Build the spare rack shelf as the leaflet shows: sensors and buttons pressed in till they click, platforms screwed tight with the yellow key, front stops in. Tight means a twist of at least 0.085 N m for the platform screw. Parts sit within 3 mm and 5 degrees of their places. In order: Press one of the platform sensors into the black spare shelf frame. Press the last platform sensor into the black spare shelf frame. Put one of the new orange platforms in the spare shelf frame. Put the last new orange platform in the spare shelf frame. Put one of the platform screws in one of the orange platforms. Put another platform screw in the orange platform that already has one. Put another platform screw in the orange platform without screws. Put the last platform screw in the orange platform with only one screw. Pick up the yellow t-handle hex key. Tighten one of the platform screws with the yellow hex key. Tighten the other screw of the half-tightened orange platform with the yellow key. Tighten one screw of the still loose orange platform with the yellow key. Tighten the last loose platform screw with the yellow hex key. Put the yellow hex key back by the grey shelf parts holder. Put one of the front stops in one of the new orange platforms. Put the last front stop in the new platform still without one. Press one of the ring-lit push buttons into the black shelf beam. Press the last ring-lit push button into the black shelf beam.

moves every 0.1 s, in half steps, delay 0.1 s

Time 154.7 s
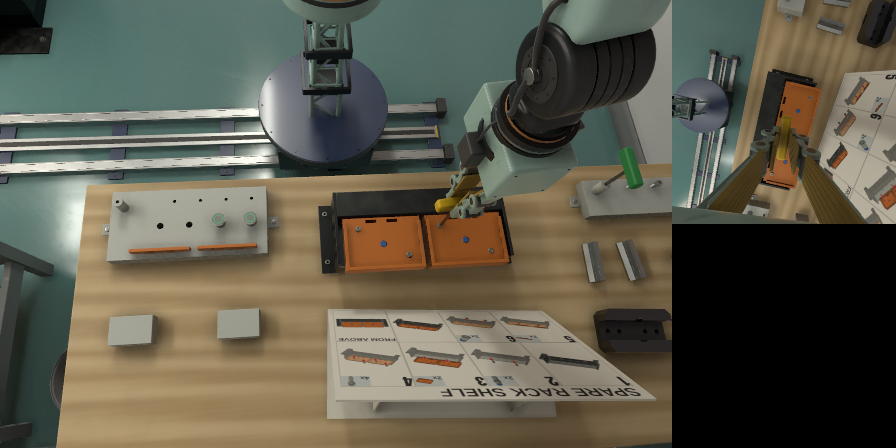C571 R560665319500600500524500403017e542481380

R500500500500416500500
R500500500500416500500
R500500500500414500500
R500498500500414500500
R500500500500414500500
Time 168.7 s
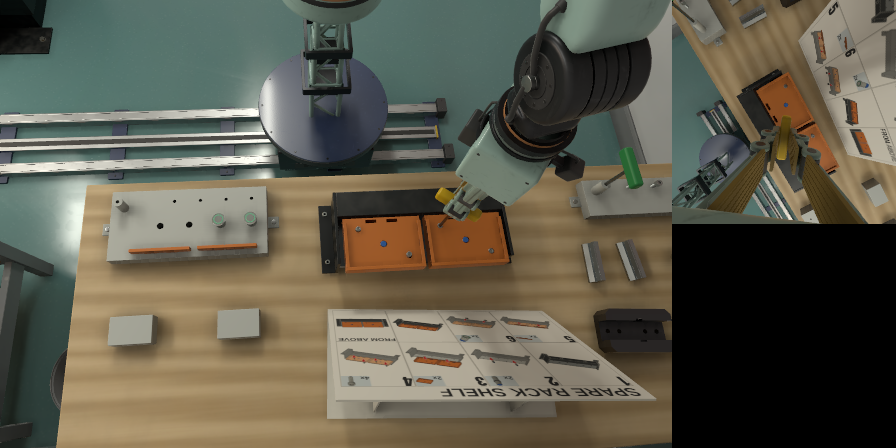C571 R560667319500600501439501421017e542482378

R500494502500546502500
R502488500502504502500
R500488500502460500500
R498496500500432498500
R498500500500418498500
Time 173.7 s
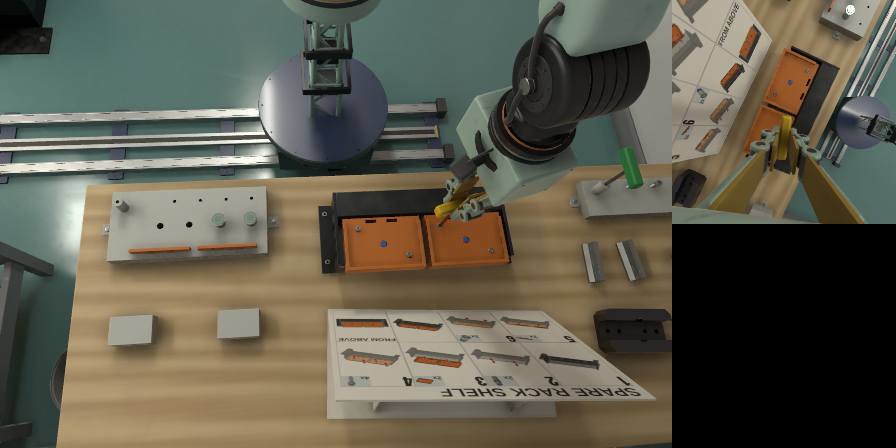C571 R560667319500600501474499596017e542482378

R500500500502584502500
R500500500502582500500
R500500500502582500500
R500500502500584500500
R500500502500584502500
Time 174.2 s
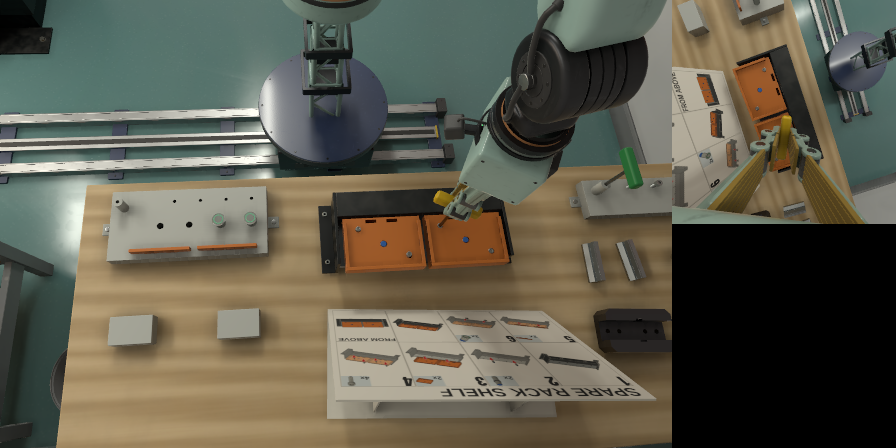C571 R560667319500600500547500589017e542482378

R500500502500582502500
R500500500502582500500
R500500500502582500500
R500500500502584500500
R500500502500584500500
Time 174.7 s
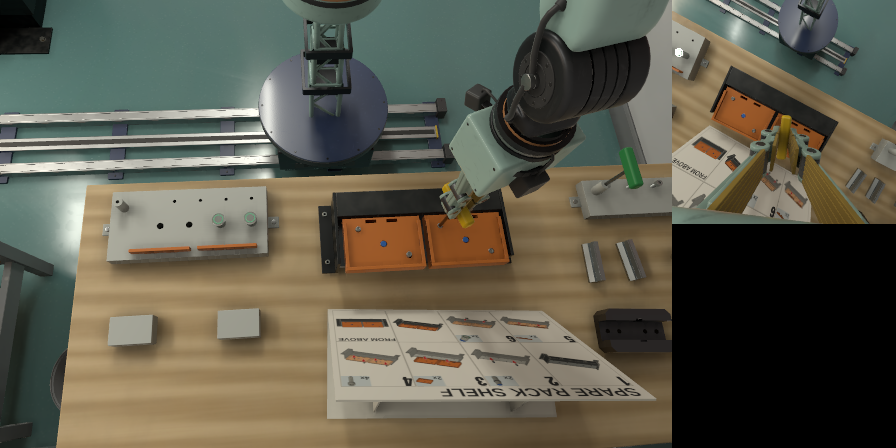C571 R560667319500600500594500533017e542482378

R498500500502584500500
R498500500502584500500
R498500500502584500500
R502500502500582502500
R500500502500582502500
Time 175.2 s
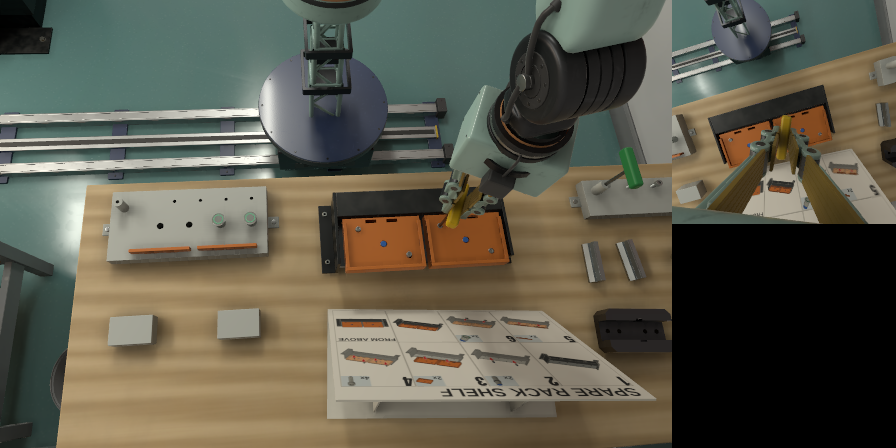C571 R560667319501600501591500459017e542482378

R502500500502584502500
R500500498504584501500
R502500500502584500500
R499500504498584500500
R499500504498584500500
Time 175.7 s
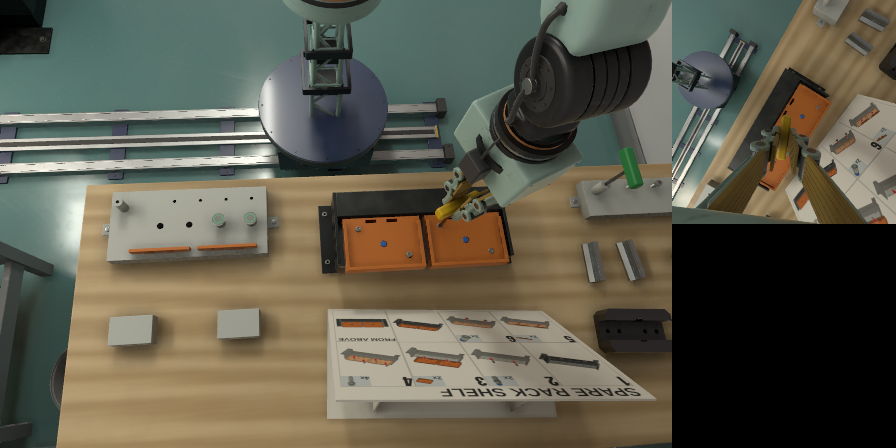C571 R560667319500600501538501408017e542482378

R500500500502584500500
R500500498504584501500
R500500500502584500500
R500500500500582500500
R500500500500584500500
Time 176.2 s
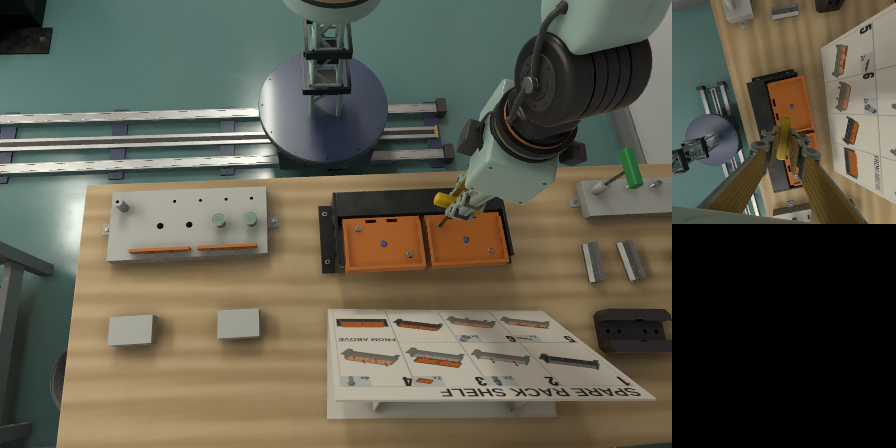C571 R560667319500600501464501407017e542482378

R502500498502584502500
R500500500502578502500
R498494502500546500500
R498488502500504498500
R500488500502462500500
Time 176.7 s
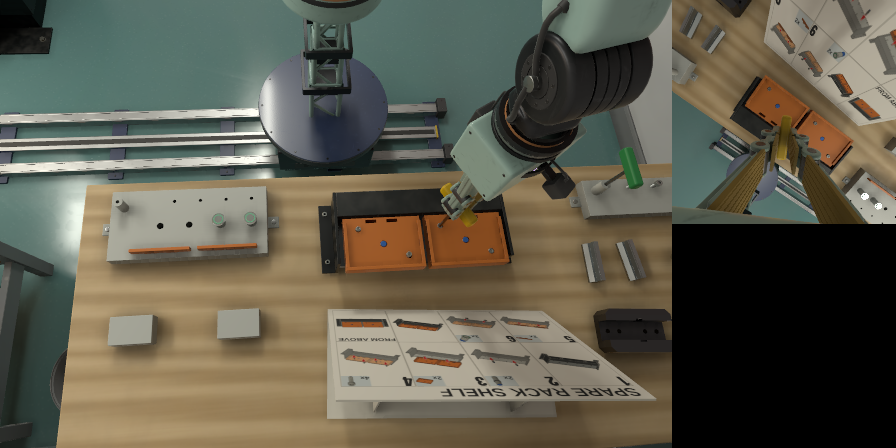C571 R560667319500600500415500448017e542482378

R502494500500432502500
R500502500500416500500
R500500500500414500500
R498500498500416498500
R502500500500418500500
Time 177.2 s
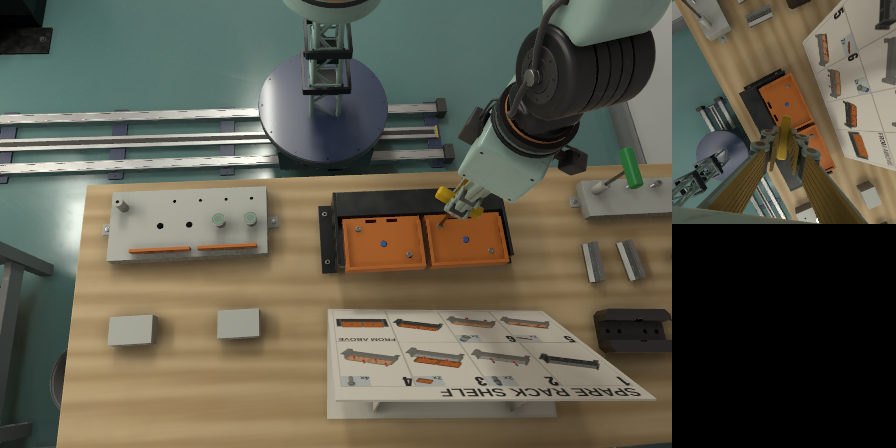C571 R560666320500600501456500410017e542481379

R500500502500416500500
R500498502498414500500
R500500500500414500500
R500500500500416500500
R500500500500416500500
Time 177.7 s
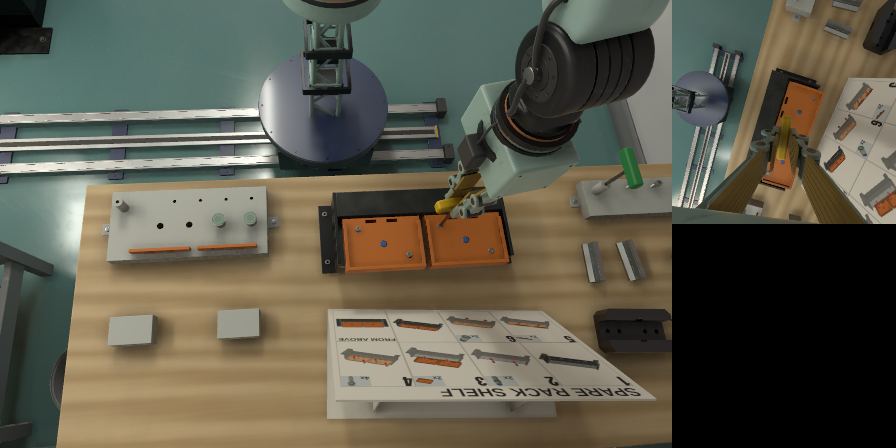C571 R560666320500600500531500405017e542481380

R500500500500414500500
R500498500500414500500
R500500500500416500500
R498500500500416500500
R498500500500414500500
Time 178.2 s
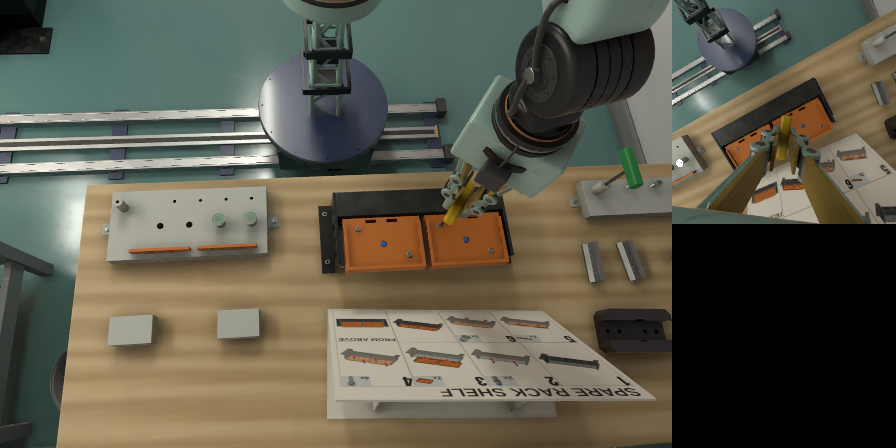C571 R560666320500600500588500453017e542481380

R500500500500414500500
R500500500500414500500
R500500500500414500500
R500500500500414500500
R500500500500416500500
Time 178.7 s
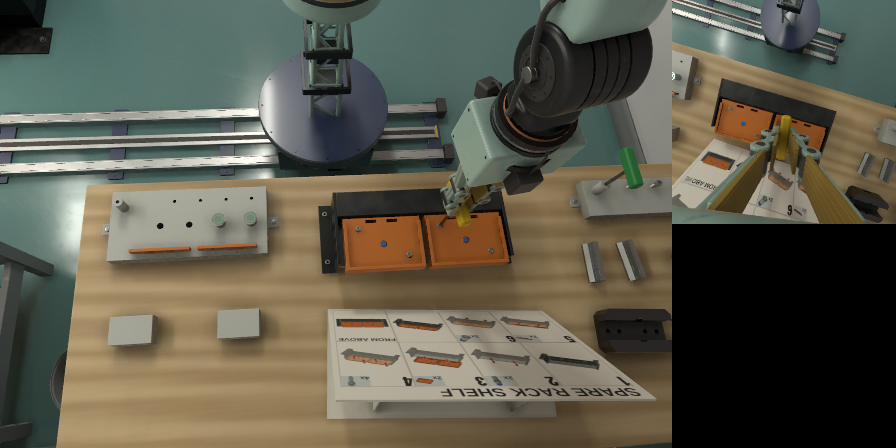C571 R560666320500600500596500528017e542481379

R500498498500416500500
R498498498500414500500
R500500500500414500500
R500500500500414500500
R500500500500414500500
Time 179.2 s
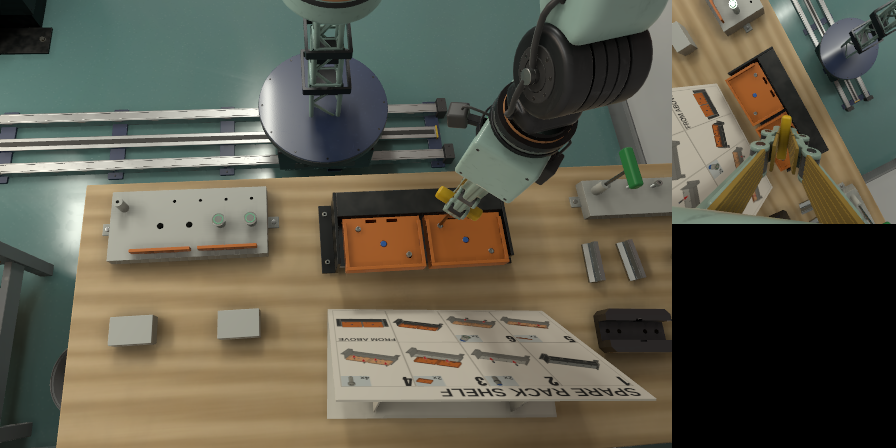C571 R560666319500600500549500587017e542481379

R500500500500414500500
R500500500500416500500
R500500498500416500500
R500500498500414500500
R502500500500414500500
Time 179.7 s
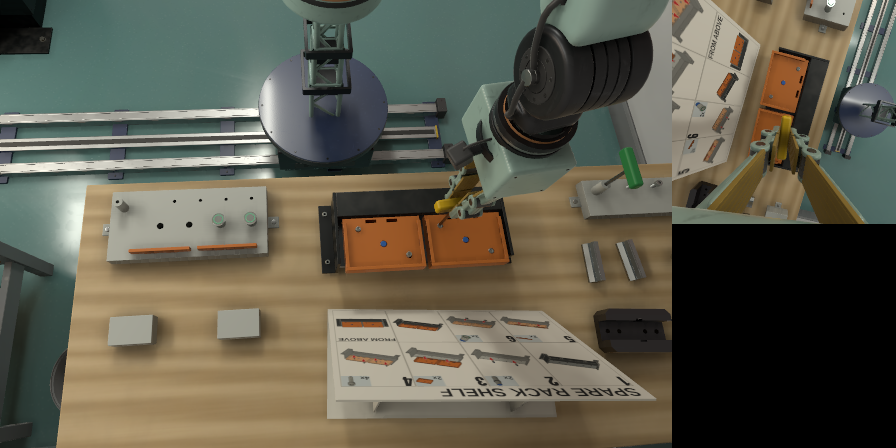C571 R560666319500600500474500597017e542481379

R502500500500414500500
R500498502498414500500
R500500500500424500500
R500506500500454500500
R500512500500482500500
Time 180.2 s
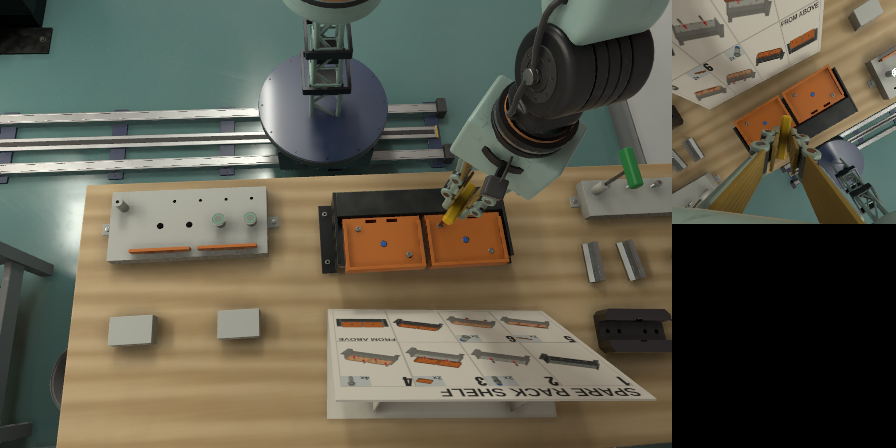C571 R560666319500600500415500552017e542481379

R500510502
R500502502
hold
hold
R500500498502534500500
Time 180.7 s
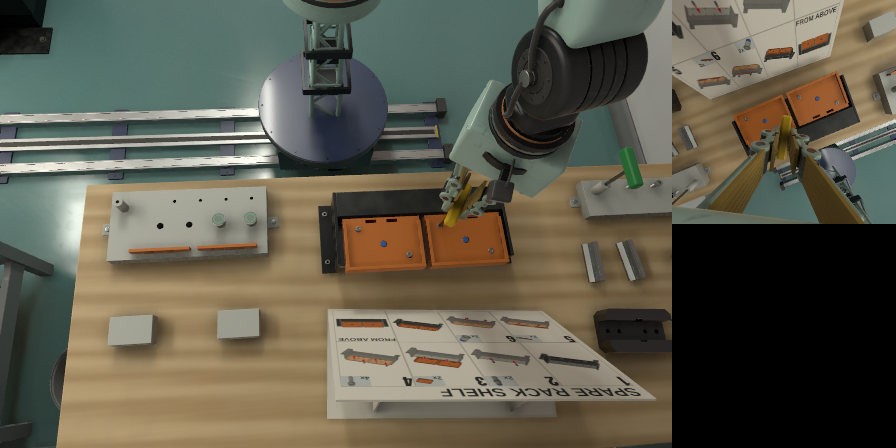C571 R560667319500600499411500545017e542482379

R500500500500568500500
R500500500500586500500
R500500500500586500500
R498500502500586498500
R498500500502584498500
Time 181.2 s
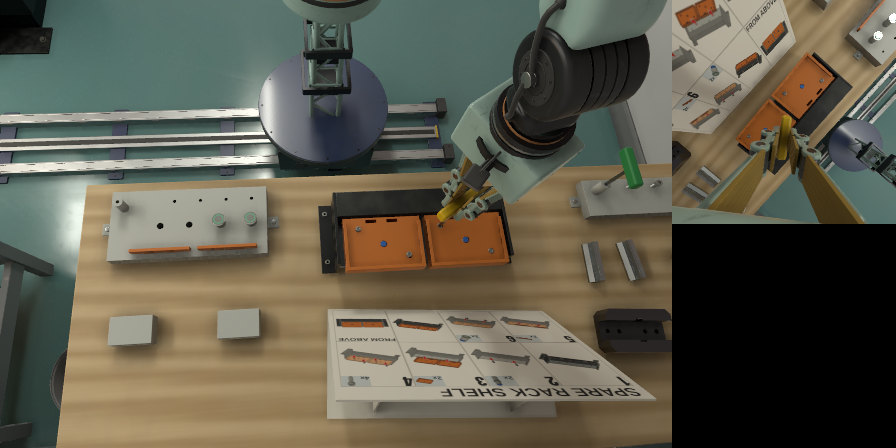C571 R560667319500600500447500585017e543482378

R500500502500584500500
R500500500502584502500
R500500500502586502500
R500500500502586500500
R500500502500586500500
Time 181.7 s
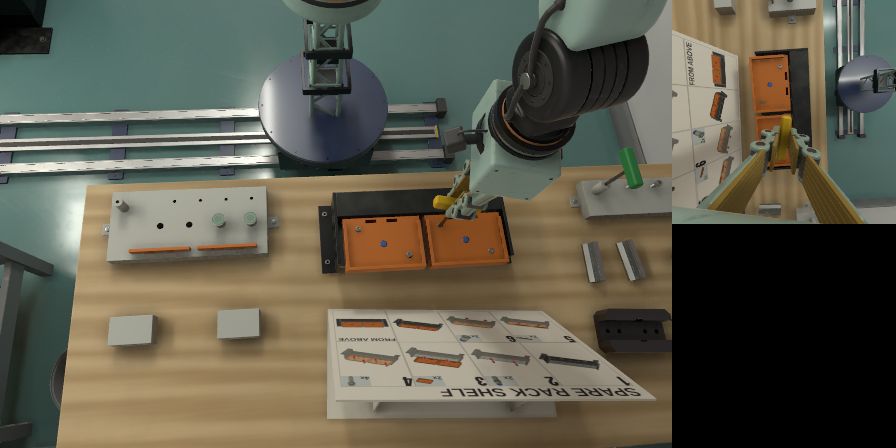C571 R560667319500600500521500598017e542482378

R500500502500586500500
R498500500502586500500
R498500498504586501500
R502500500502586502500
R500500502500584502500
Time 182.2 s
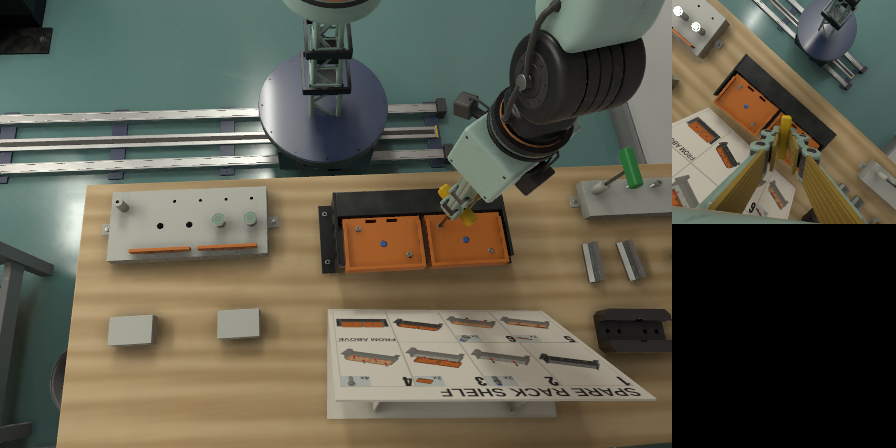C571 R560667319501600501584499554017e542482378

R499500504498584502500
R500500500502586500500
R500500498504586501500
R500500500502586500500
R498500502500586500500
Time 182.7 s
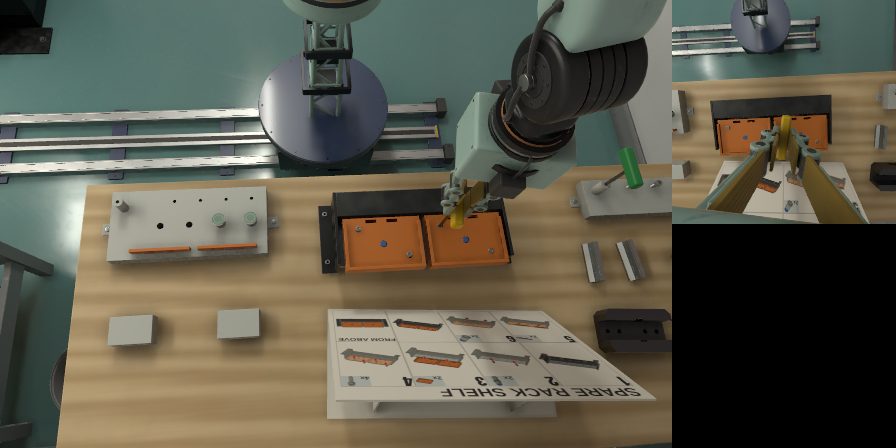C571 R560667319500600501598500480017e542482378

R501500504498586502500
R502500500502586502500
R502500498504586503500
R500500500502586500500
R498500500500586498500
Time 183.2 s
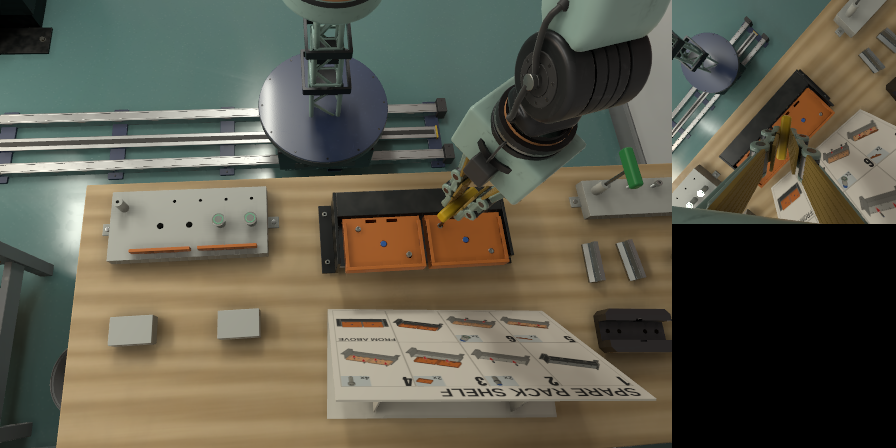C571 R560667320499600501556501417017e543482378

R500500502498586500500
R498500502500588500500
R500500500502578502500
R498500500502558500500
R500500500502538500500
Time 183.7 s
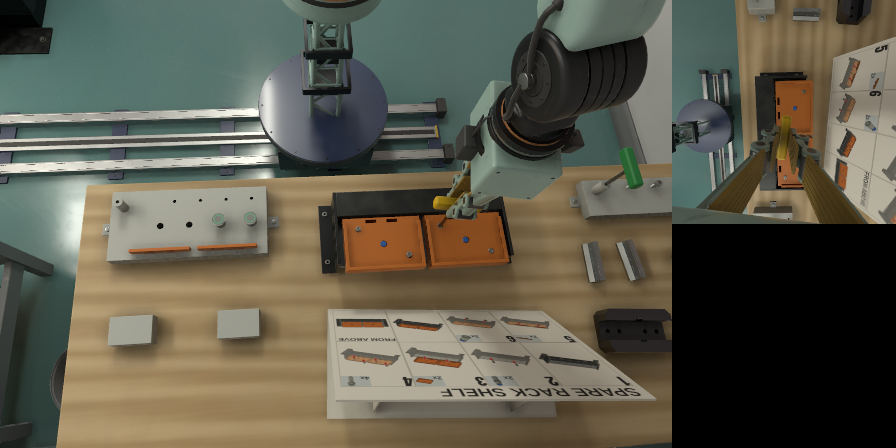C571 R560667320500600500485500401017e542482378

R502500502500524502500
R502500502500516502500
hold
hold
R500500500502494500500
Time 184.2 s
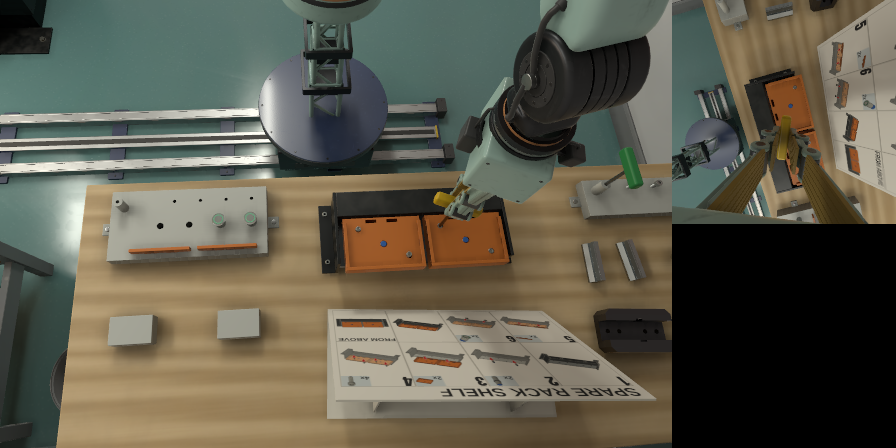C571 R560667320500600500467500406017e543482378

R500496500502486500500
R500492500502488500500
R500488500
R500490500
hold
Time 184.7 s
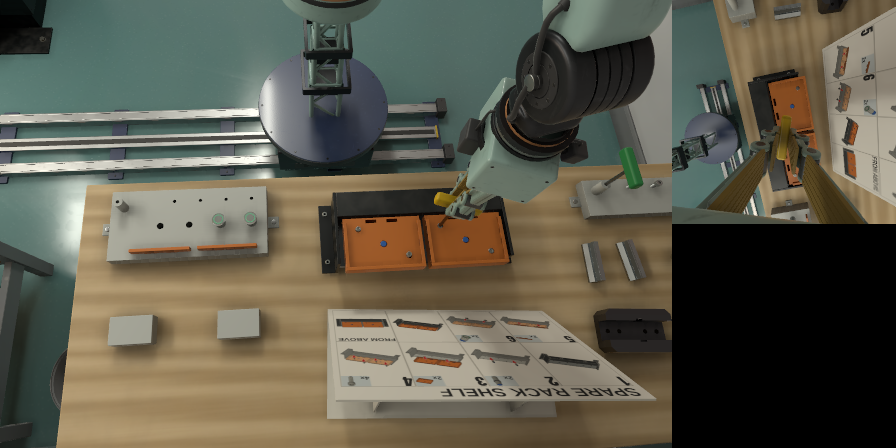C571 R560666320500600501474501404017e542482379

R500500502498500500500
hold
R500498500
hold
hold
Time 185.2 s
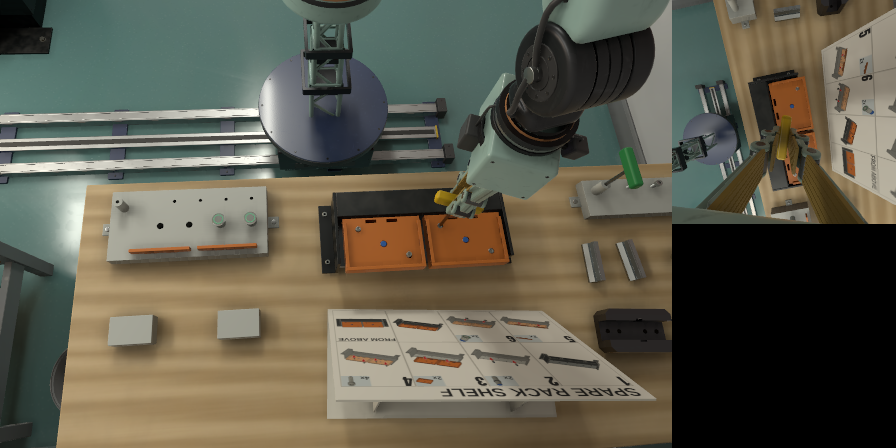C571 R560666320500600500473500404017e542481380

hold
R500500498
hold
R500500500
hold
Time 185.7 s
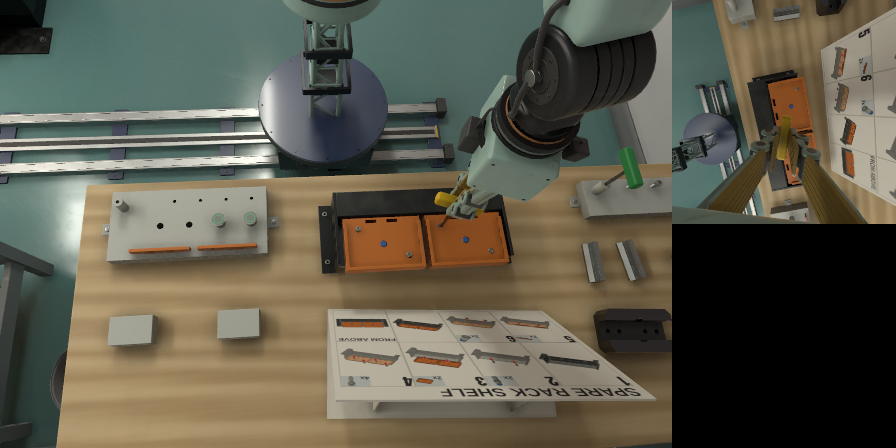C571 R560666319500600500474500404017e542481379

hold
R500490500
R500484500500496500500
R498484500500468500500
R496492497500438500500
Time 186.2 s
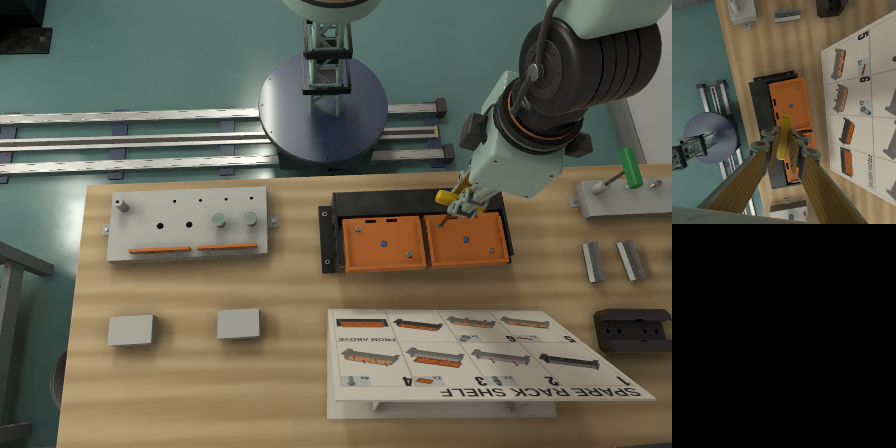C571 R560663319500600500476500403017e542480380

R495496495500422500500
R495496495500420500500
R495496495500420500500
R495496495500422500500
R495494495500422500500
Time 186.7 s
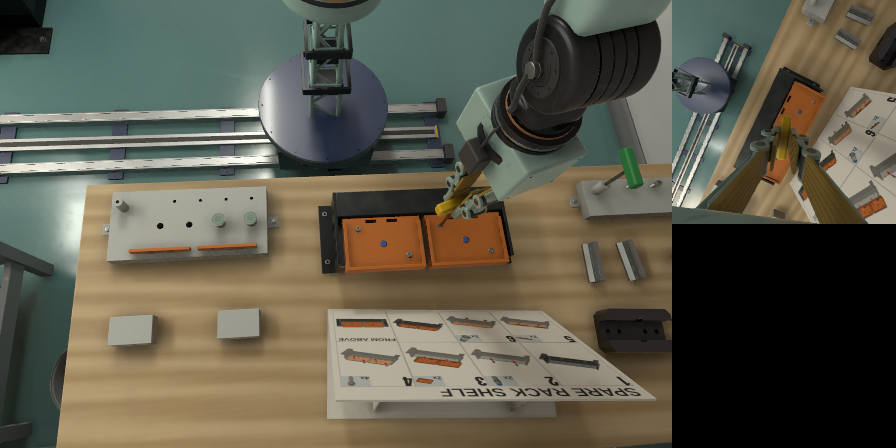C571 R559662318500600500544500410017e541479381

R495494495500420500500
R493496493500420500500
R489498490500420500500
R487498490500420500500
R486498488500420500500
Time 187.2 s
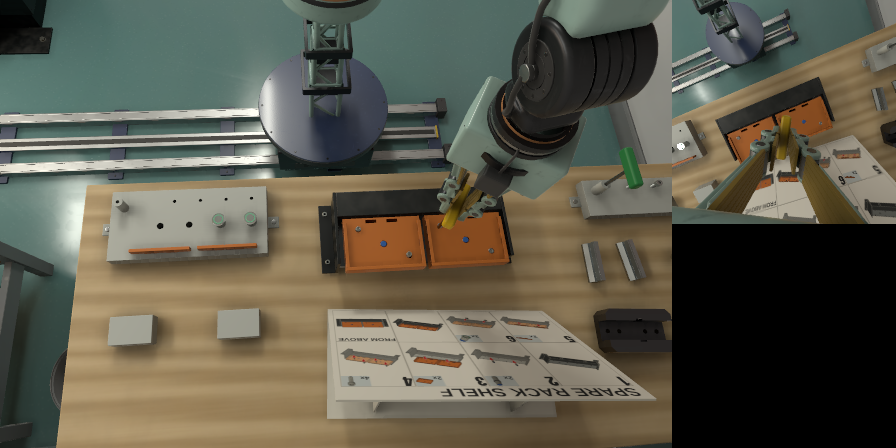C571 R557661316500600500593500462017e539479381

R488498486500420502500
R488500486500420502500
R488500486500420502500
R486498486500420500500
R486498486500420500500
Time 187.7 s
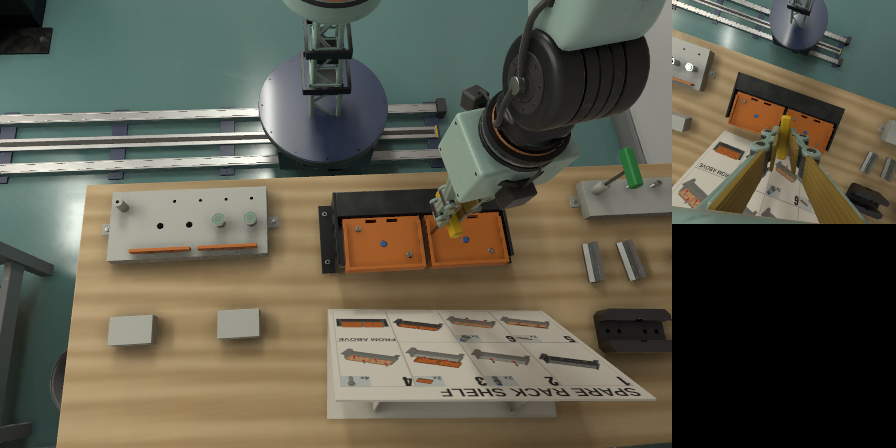C571 R553661313500600500594500533017e537480379

R485500490498420500500
R485500490498420500500
R486500488498420500500
R488500486500420500500
R490500488500418502500
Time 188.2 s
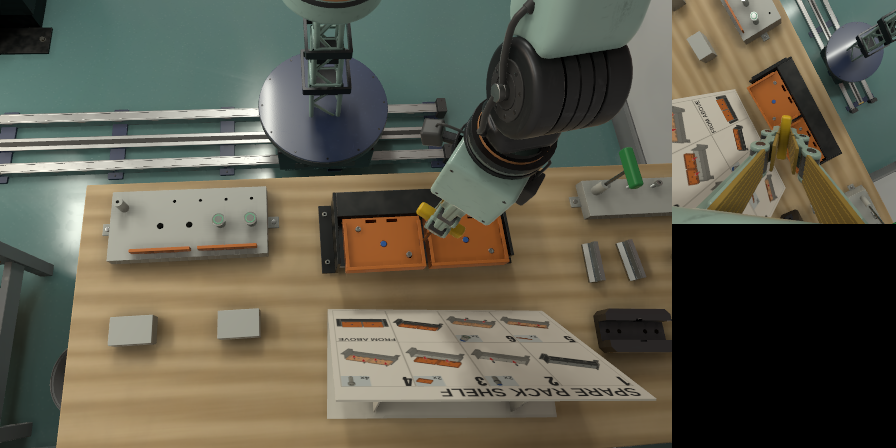C571 R550661310500600500549500587017e535481378

R488500488500418502500
R486500486500420500500
R486502486500420500500
R488500488500420500500
R489500490498420500500
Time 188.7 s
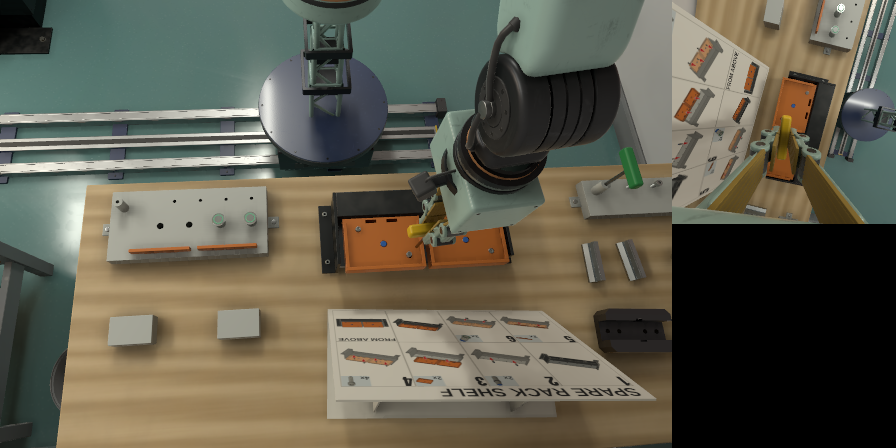C571 R546661307500600500478500597017e533482376

R491502493498420500500
R495504495500420500500
R500504498500420502500
R500506498500420502500
R498506498500420500500
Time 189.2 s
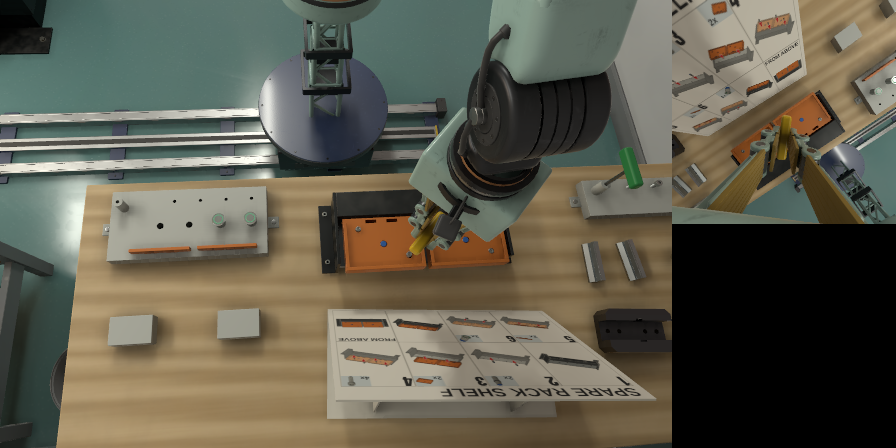C571 R545662305500600500419500558017e531483375

R498506498500420500500
R496506499500424498500
R498506500500452500500
R498506498500482500500
hold
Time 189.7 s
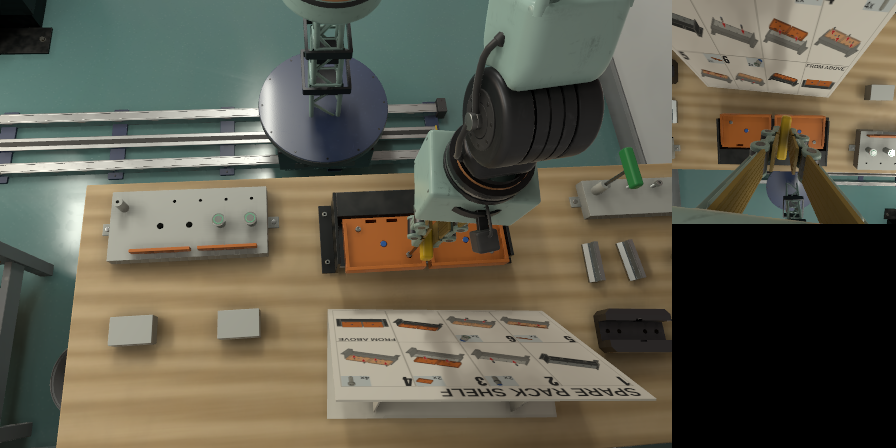C571 R544664305500600500400500504017e531484374

hold
hold
R500498500500498500500
hold
hold
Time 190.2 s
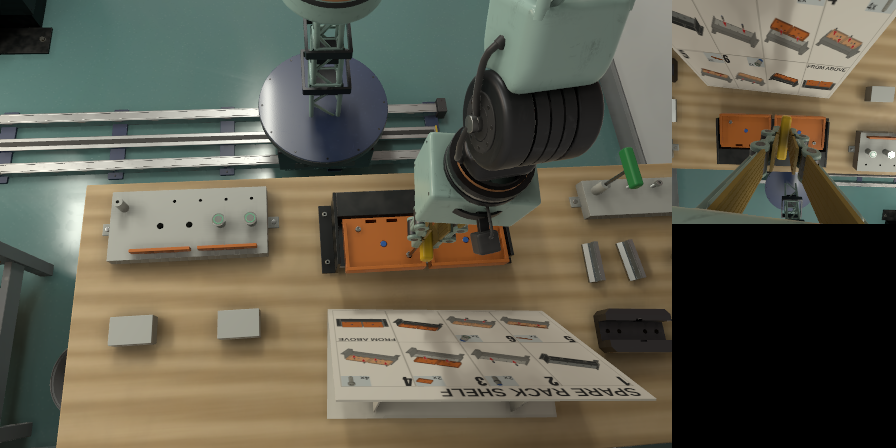C571 R544664304500600500400500503017e531484373

hold
R500502502
R497504504500502500500
R498506502500510500500
R500508500500520500500
R502508498500528500500
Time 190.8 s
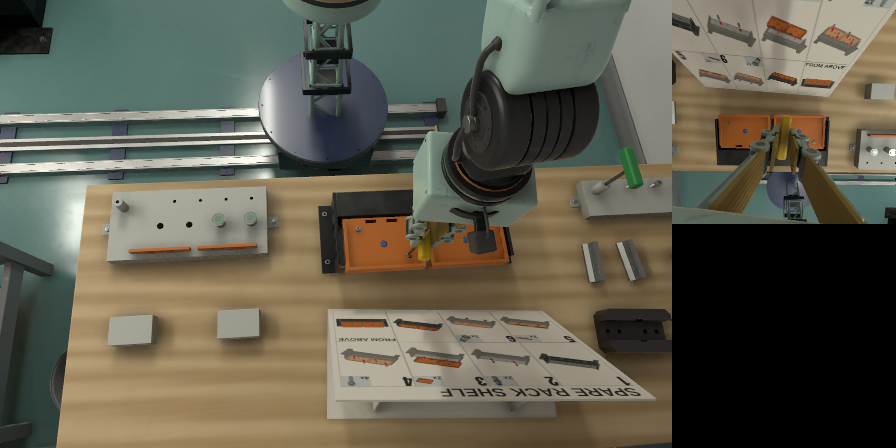C571 R544665305500600500400500508017e531485373

R502504498500530500500
R500502500500526500500
R500504502498522500500
R500506502498524500500
R498506500500524500500
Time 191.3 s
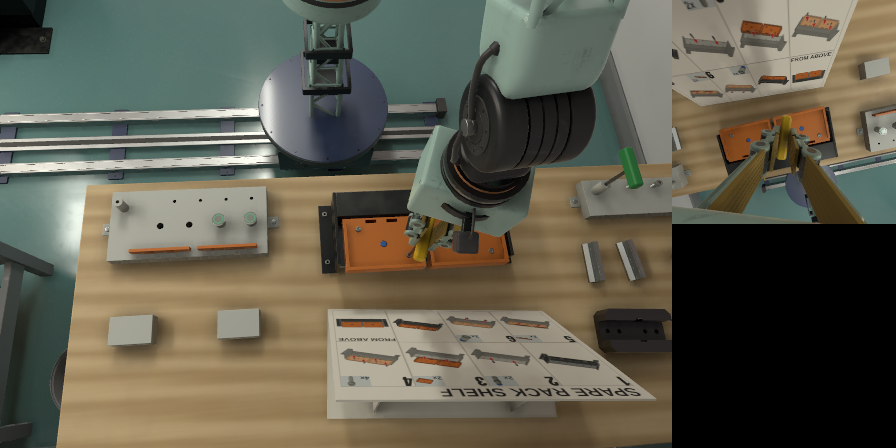C571 R544666305500600500405500531017e531485372

R498506498502516500500
hold
hold
hold
R498504500500534500500
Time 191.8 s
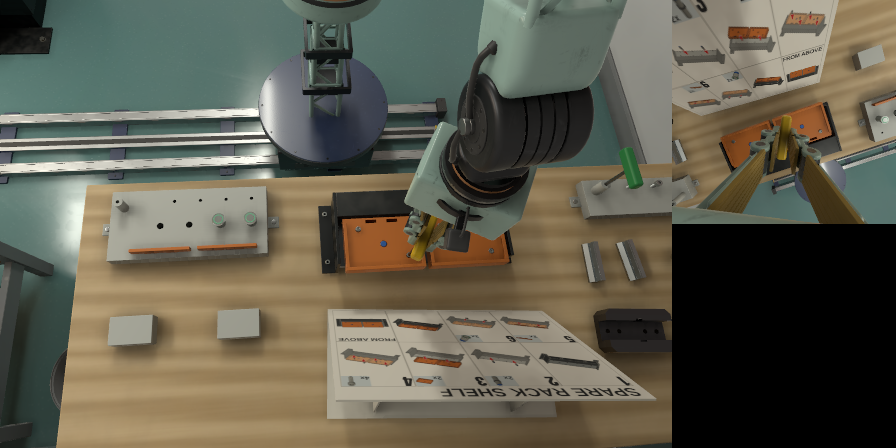C571 R544666305500600500408500540017e531486372

R500504500500568500500
R498504500500586500500
R500504500500586502500
R498504498502586500500
R500504498502584500500
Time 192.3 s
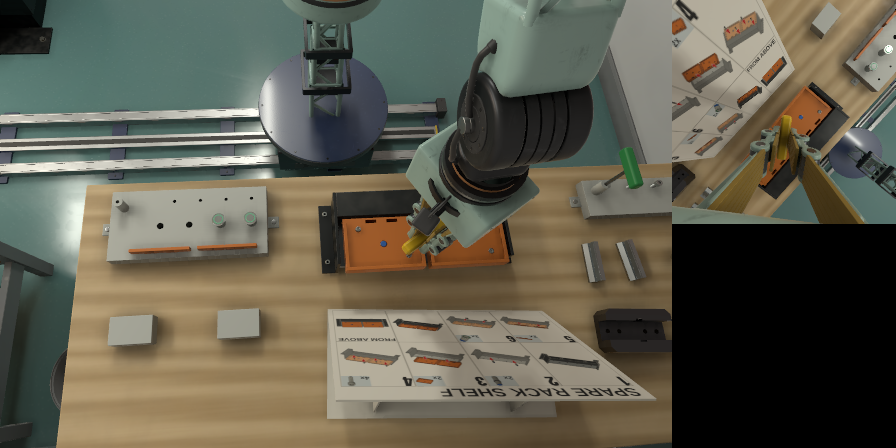C571 R544666305500600500449500586017e531485372

R500504500500584500500
R502504502498568502500
R502504502498536502500
R500504500500510500500
hold
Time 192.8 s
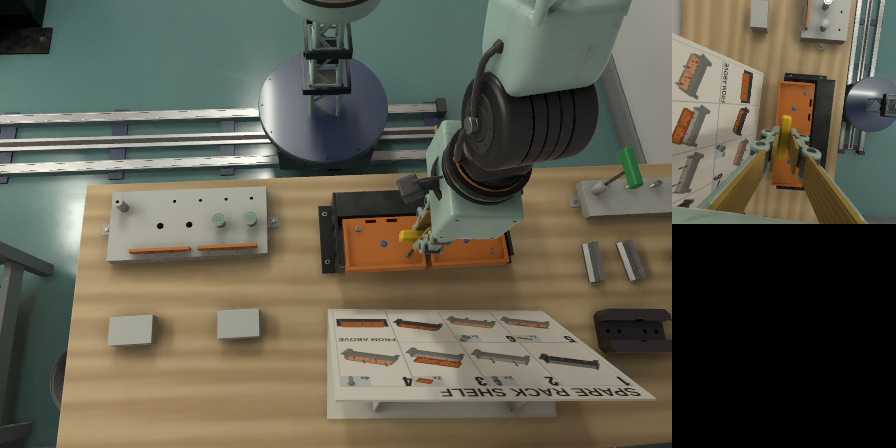C571 R544666305499600499500501600017e532485373

hold
R500504500500534500500
R498504500500568500500
R500504500500584500500
R500504500500584500500
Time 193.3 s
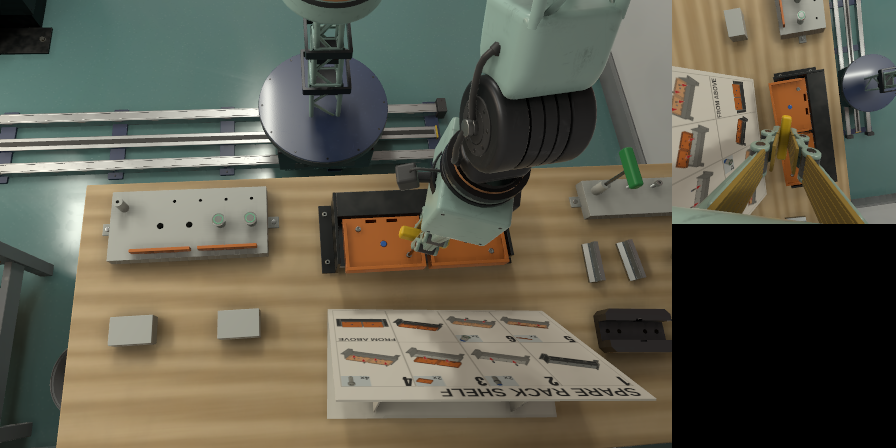C571 R544666305500600500530500595017e532486372

R500504500500586500500
R500504500500586500500
R500504500500586500500
R500504500500566500500
R500504502498534500500
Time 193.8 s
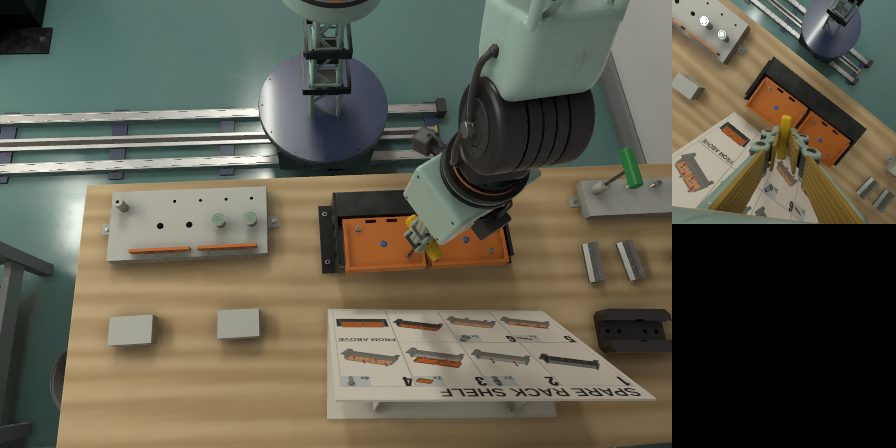C571 R544666305500600501587500548017e531486372

hold
hold
hold
R500494498
R500484500500494500500
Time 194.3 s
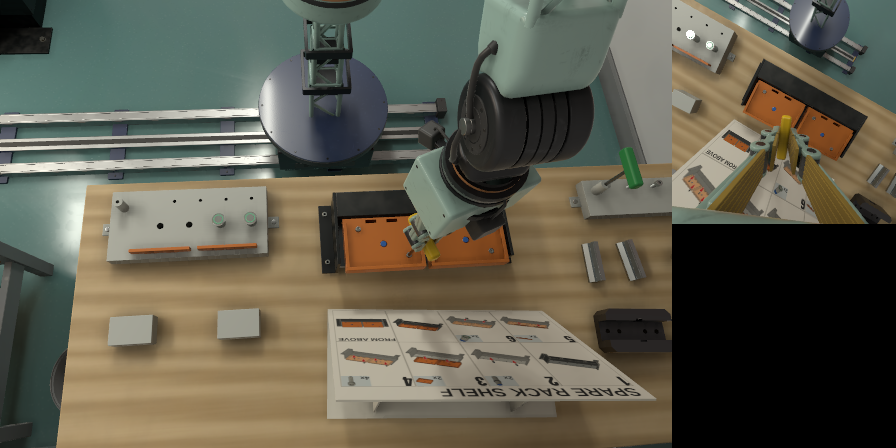C571 R544666305500600500591500541017e531485372

R500480500500466500500
R500486500500436500500
R500494500500418500500
R500498500500416500500
R500498500500418500500
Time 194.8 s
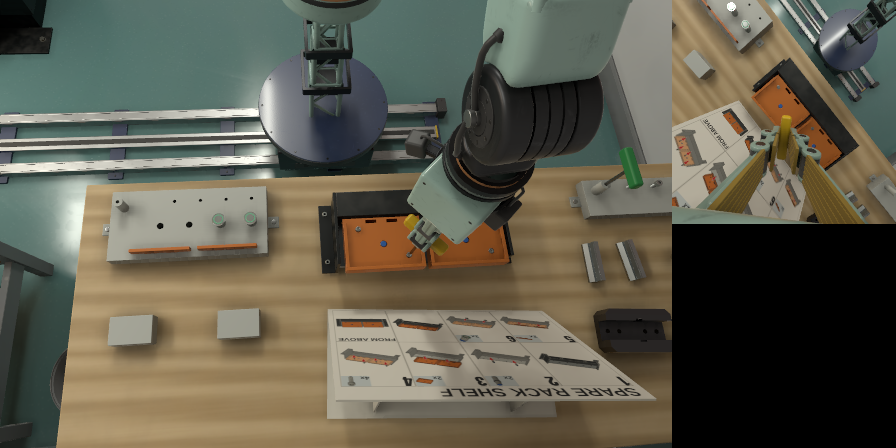C571 R544663305500600500563500578017e531483374

R500502500500418500500
R500500500500432500500
R500500500500464500500
hold
hold
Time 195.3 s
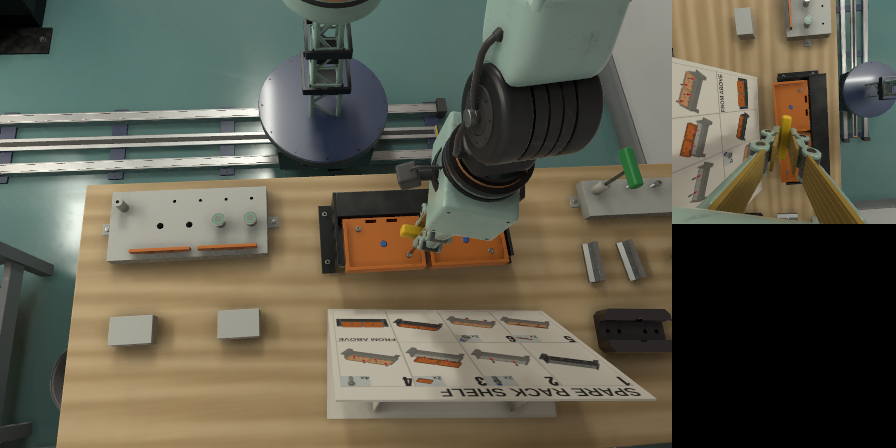C571 R544663305500600500515500599017e531483374

R500500500500500500500
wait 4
R500500500500468500500
R500500500500436500500
R500502498500422500500
R500502498500424500500
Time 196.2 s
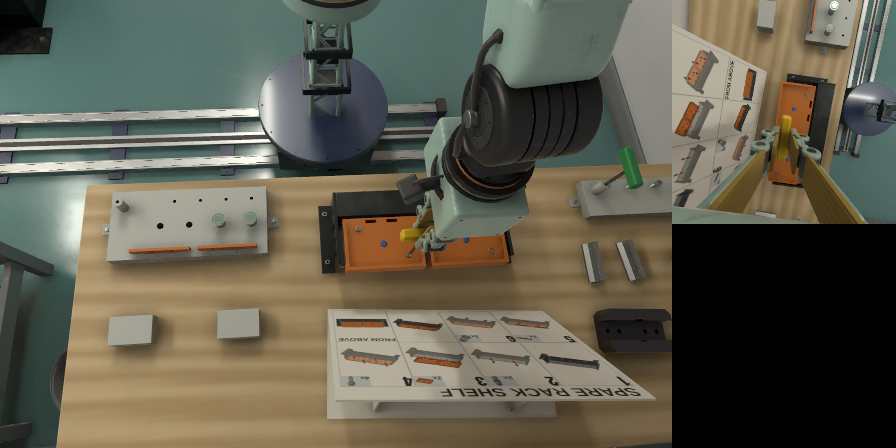C571 R544663305500600500486500599017e531484374

R500502500500424500500
R500502500500424500500
R500502500500422500500
R500502500500422500500
R500502500500424500500
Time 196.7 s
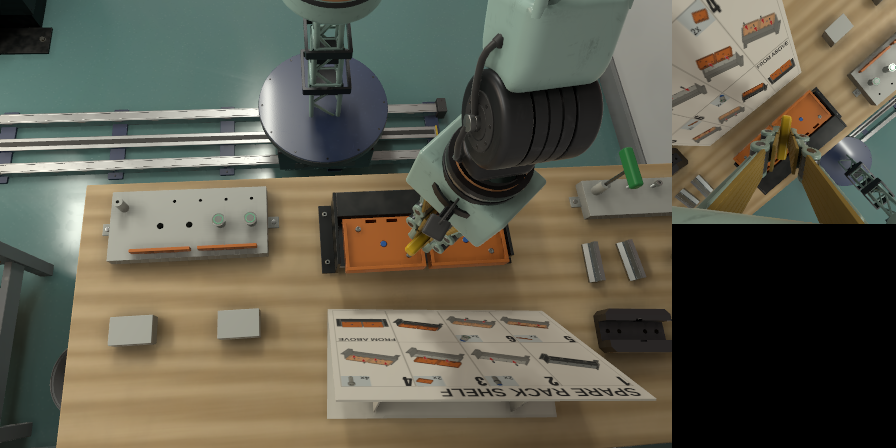C571 R544664304500600500426500567017e531484373

R500502502498424500500
R502502500500422500500
R502502500500428500500
R500502500500454500500
hold
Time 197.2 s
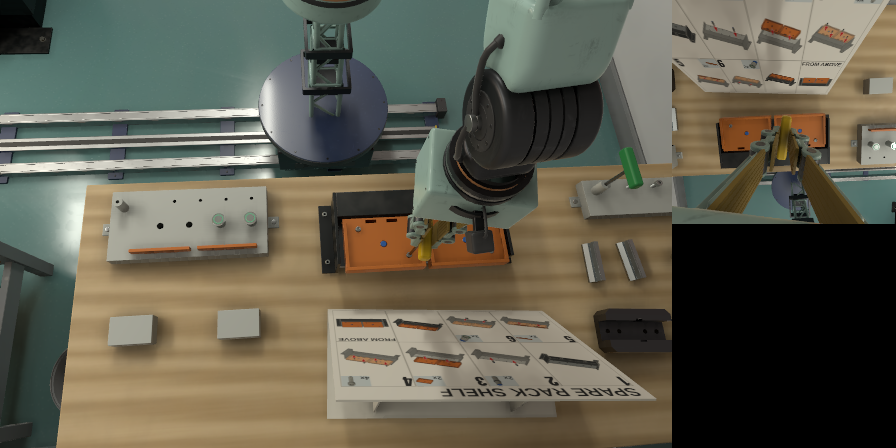C571 R544664305500600500400500507017e531484373

hold
R500500500500500500500
hold
hold
hold
hold
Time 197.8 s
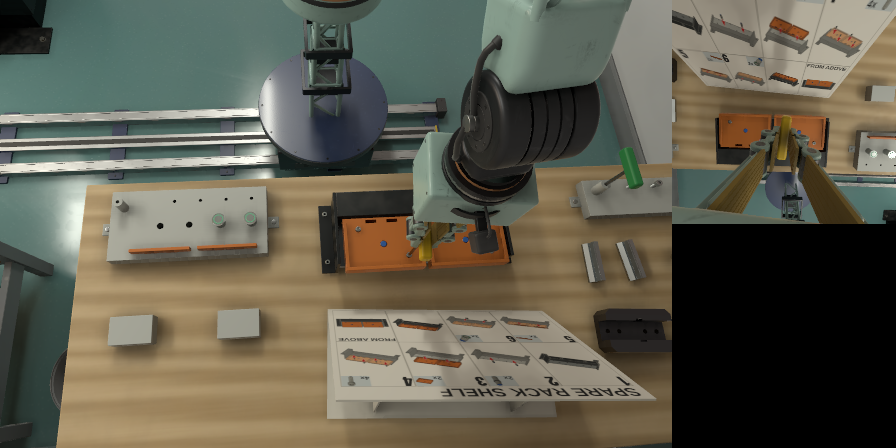C571 R544664305500600500400500504017e531485373

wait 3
R500500502
R500504502
R500510502
R500514500500504500500
R500510500500526500500
R500508500500546500500
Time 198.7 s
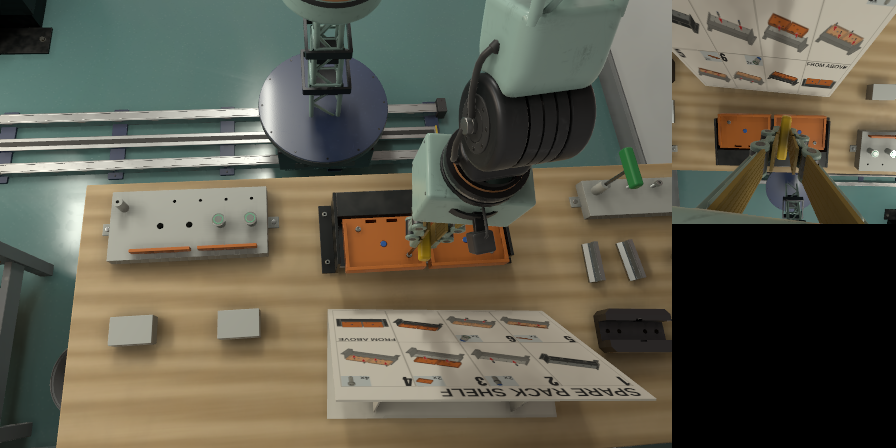C571 R544666305500600500400500506017e531485373

R500508500500538500500
hold
R500508500500504500500
hold
hold
